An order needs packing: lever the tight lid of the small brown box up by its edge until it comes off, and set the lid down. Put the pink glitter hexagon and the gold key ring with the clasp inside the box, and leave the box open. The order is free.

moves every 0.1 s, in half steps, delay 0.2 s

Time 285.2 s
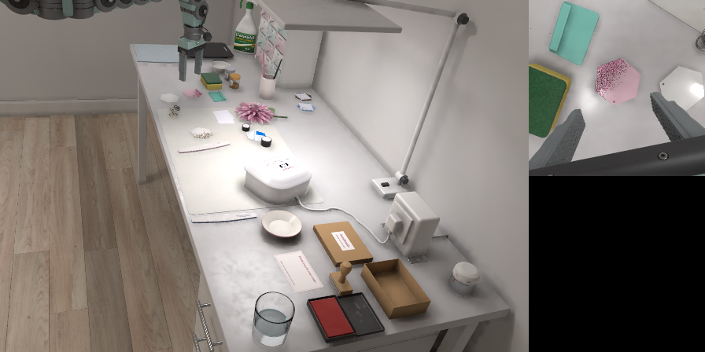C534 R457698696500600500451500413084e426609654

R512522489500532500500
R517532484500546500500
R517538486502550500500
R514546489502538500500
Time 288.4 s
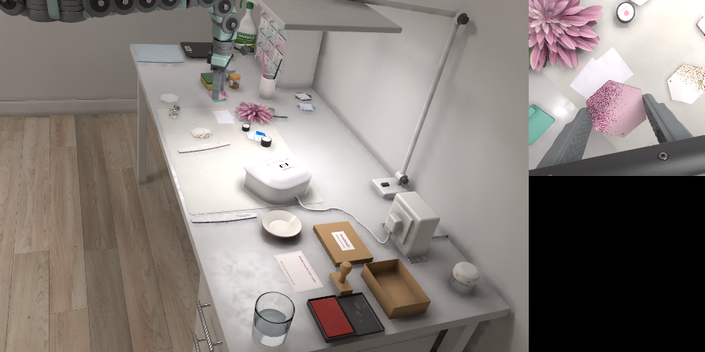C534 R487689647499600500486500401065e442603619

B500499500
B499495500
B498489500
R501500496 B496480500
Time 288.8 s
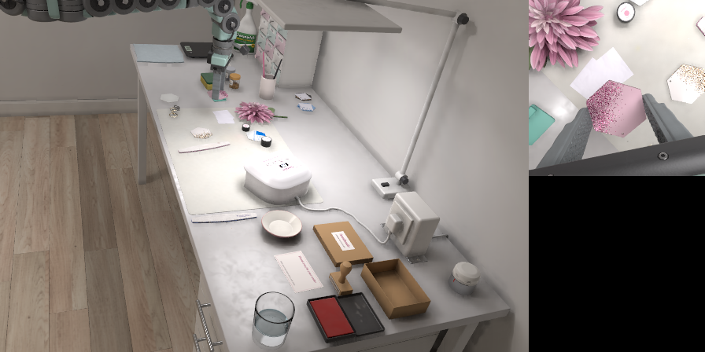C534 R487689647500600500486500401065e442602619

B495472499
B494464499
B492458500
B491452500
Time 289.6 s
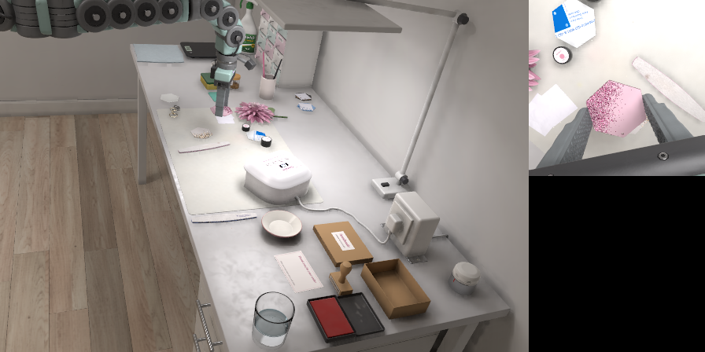C534 R492689618500600500486500401065e447602589

B488433500
B488432499
B488432499
R500500500 B488434499
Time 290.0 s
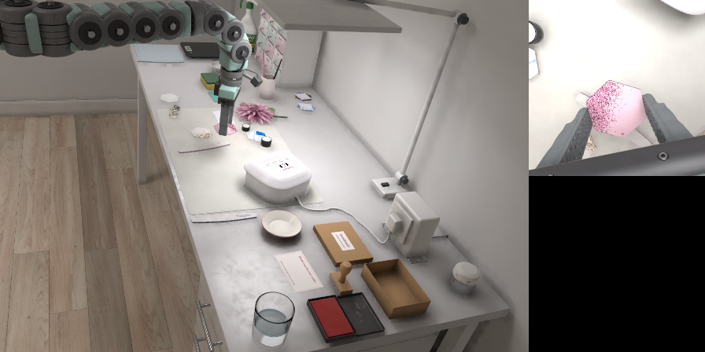C534 R498689585500600500485500401065e453602560

B488436499
B488439499
B489443500
B491448500
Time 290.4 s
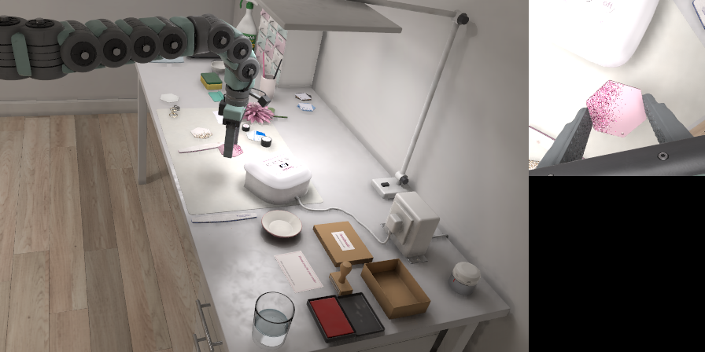C534 R504689555500600500485500401065e458602530

B492453499
B493459499
B494467500
B495475500
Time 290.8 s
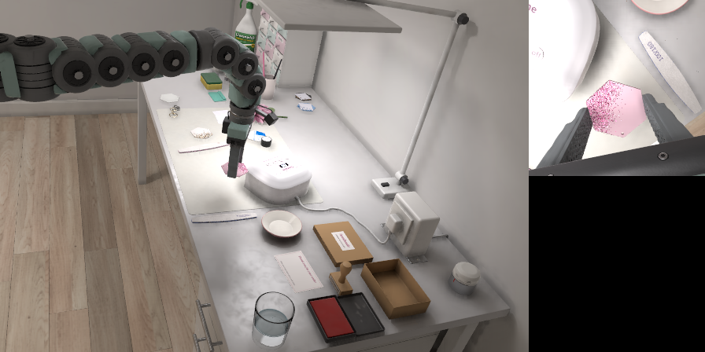C534 R508689532500600500485500401065e462602506

B497482500
B498490500
B500496500
B504495500
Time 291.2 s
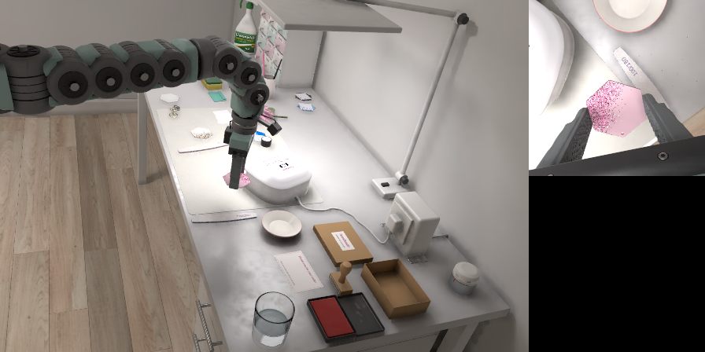C534 R510689521500600500485500401065e464602494

B510488500
B515479500
B520472500
B525466500
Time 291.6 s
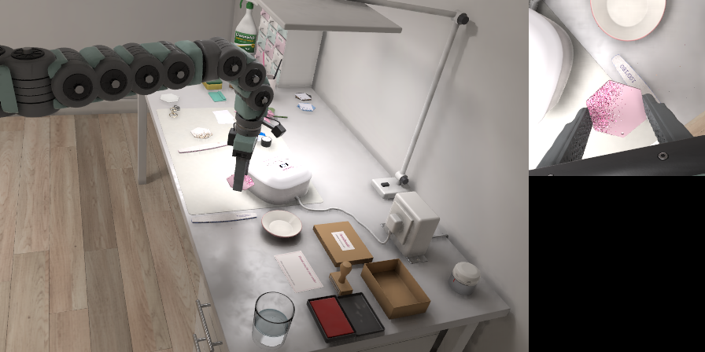C534 R512689520500600500485500401065e467602492

B529461501
B532456501
B534452501
B537449500
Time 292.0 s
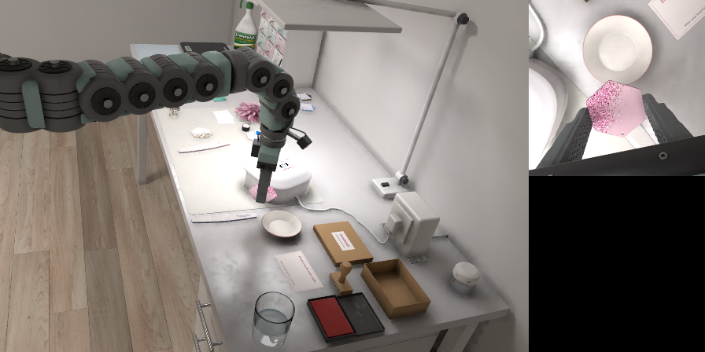C534 R530689509500600500485500401065e482602482

B539447500
B540445501
B540445501
B540446501
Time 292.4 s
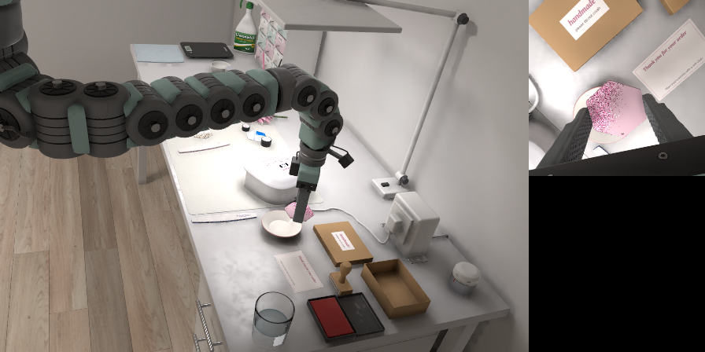C534 R553689493500600500485500401065e505602467

B539447501
B537450500
B534453500
B531457501
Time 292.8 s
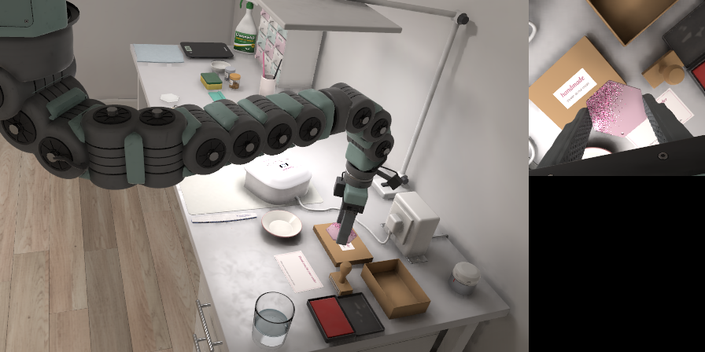C534 R578689477500600500485500401065e530602451

B528462501
B524468500
B519475500
B514481500
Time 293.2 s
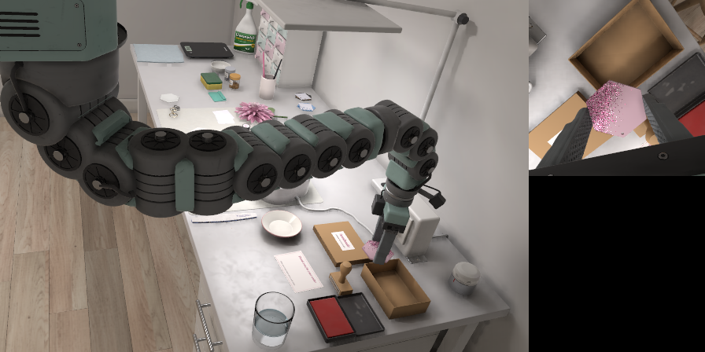C534 R597689465500600500486500401065e550602438

B508488500
hold
hold
hold
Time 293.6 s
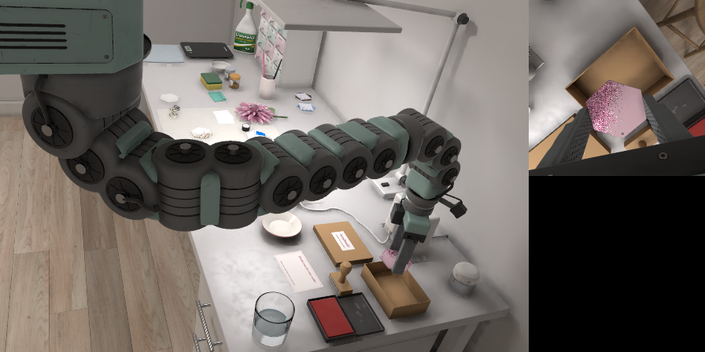C534 R605689459500600500486500401065e559602432

hold
hold
hold
R511514493500486500500
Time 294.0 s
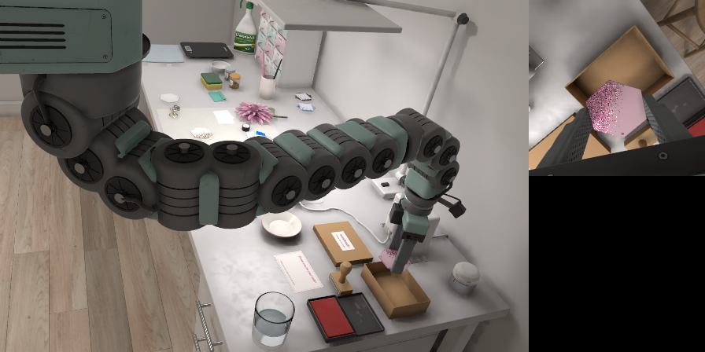C534 R604689460500600500486500401065e559602432

R520528487500470500500
R524544487500464500500
R522554489502466498500
R513560493500480498500
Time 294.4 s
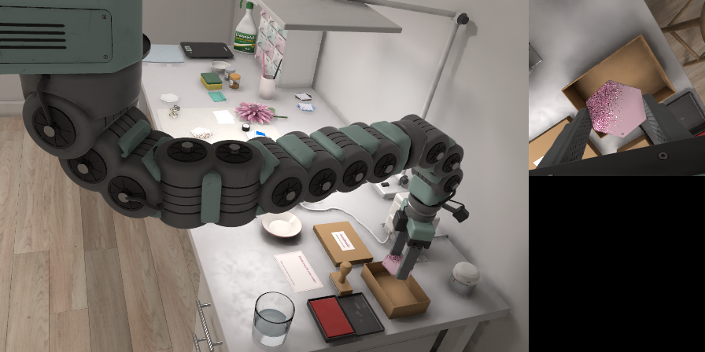C534 R607693458499600500500500400065e561604432

R505558495500492498500
R502550502
R500540500
R498530500
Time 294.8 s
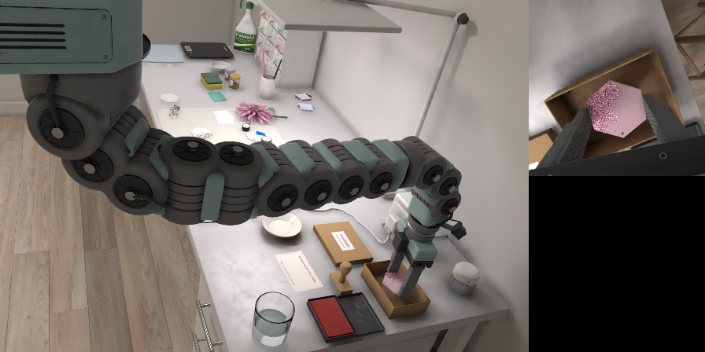C534 R610705456499600500513500401065e563613433

R500522500500500500514
R500512500500500500509
hold
hold
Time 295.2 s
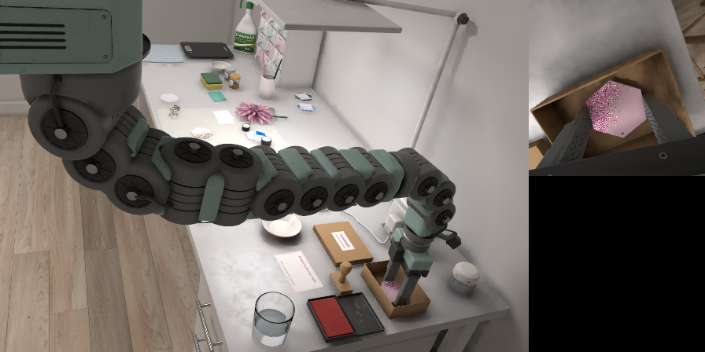C534 R609712457499600500513500401065e562619435

hold
hold
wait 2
R500472502
R500446502500504500469
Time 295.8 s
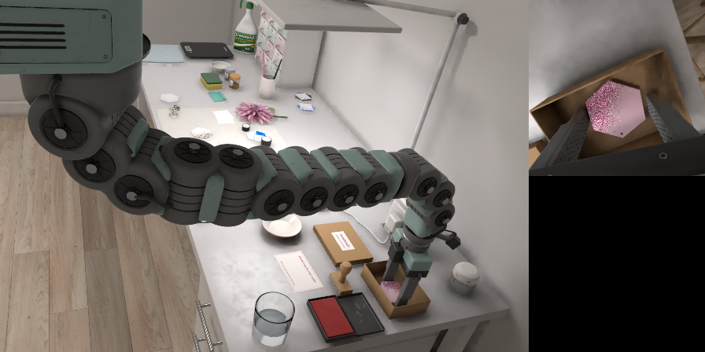C534 R609712456500600500513500401074e562619434

R497436507500518500500
R487448513500534500500
R482466520500552500500
R481484525500564502500
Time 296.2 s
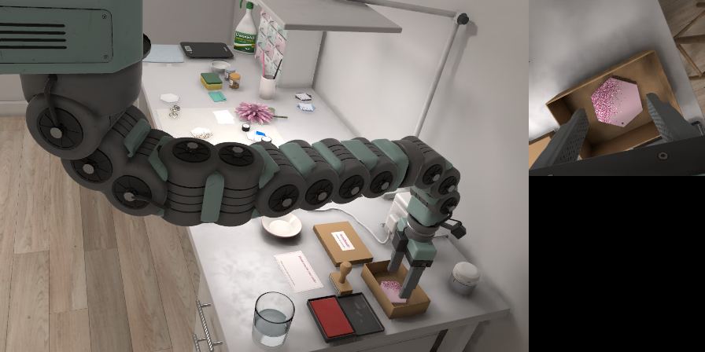C534 R609702457501600500507500400073e562612433

R479494527500566502500
R481496525500564500500
R486496520500552500500
R489496513500538502500
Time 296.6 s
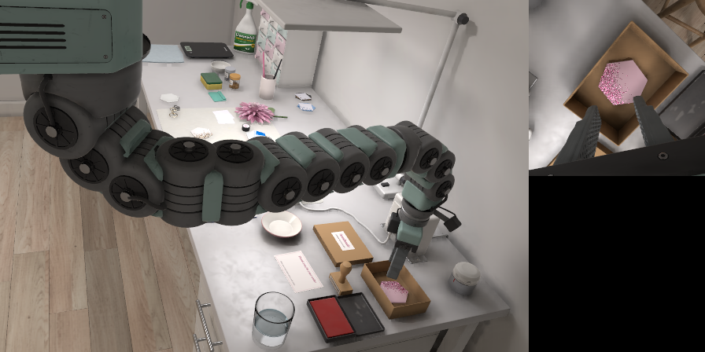C534 R606698461500600500470500405043e560607435

R494496508500520500500
R498498502
hold
hold
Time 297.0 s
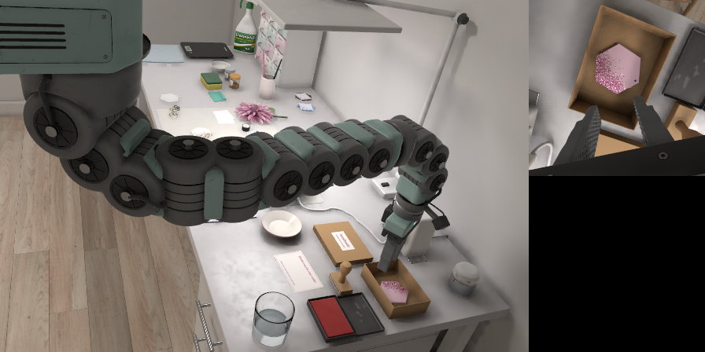C534 R603697465500600500439500421043e559605437

B499502500
B495507500
B489514500
B484521500
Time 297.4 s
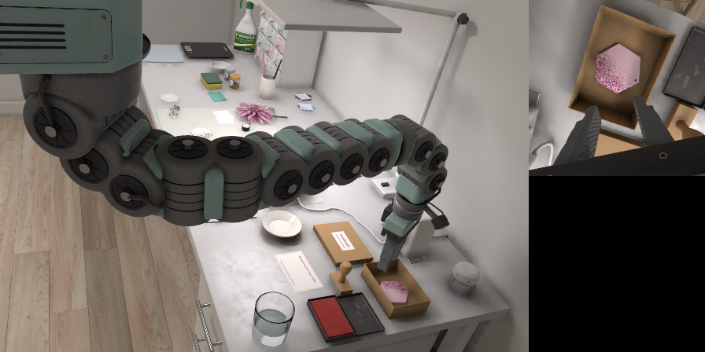C534 R603697465501600500439500421043e559605437

B479528500
B474535499
B470540499
B467544500
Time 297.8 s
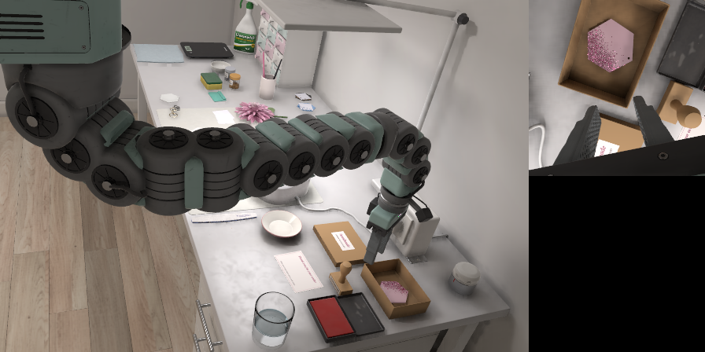C534 R594697471500600500439500421043e549605443

B464548500
B462551499
B460553499
B459554500
